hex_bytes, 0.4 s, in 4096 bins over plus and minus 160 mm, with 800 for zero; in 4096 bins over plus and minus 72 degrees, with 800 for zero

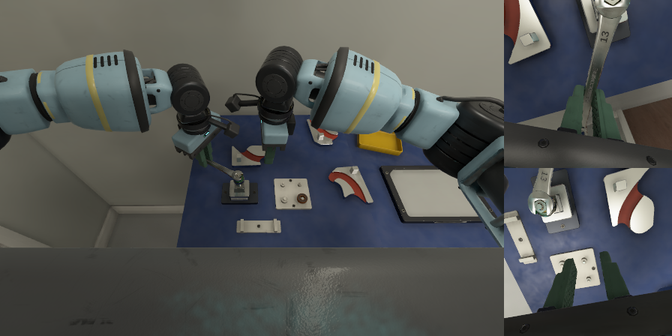R 40 424 352, -4 100 0, -3 0 100, 30. L -120 458 359, 0 100 0, -52 0 -85, 12. Base. Head 0 54. Camera 552, 0 81 59, 100 0 0

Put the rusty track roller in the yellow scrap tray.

64C6CB78380386480EB03800800800800800800FFF800800800800800
